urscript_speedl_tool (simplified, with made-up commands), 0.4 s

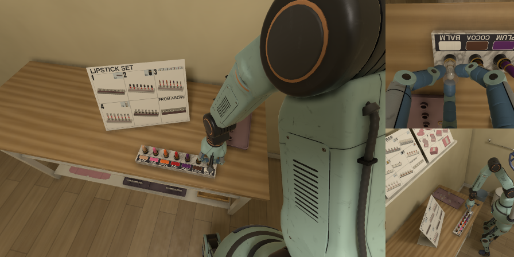R 73 663 302, -1 100 1, -75 -1 67, 15, tips 0 -14 146, 14 8 145, -13 7 146. Base. Head -3 56. Camera 746, 0 83 56, 100 0 0

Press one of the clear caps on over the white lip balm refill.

speedl(in_tool([0.000, 0.000, -0.010, 0.00, 0.00, 0.00]), a=5)
rq_move(236)
set_thumb([0.000, -0.037, 0.018])
set_index([0.047, 0.026, 0.026])
set_middle([-0.047, 0.024, 0.027])
set_base([0.000, 0.000, 0.000])
set_head([0.00, 0.00])
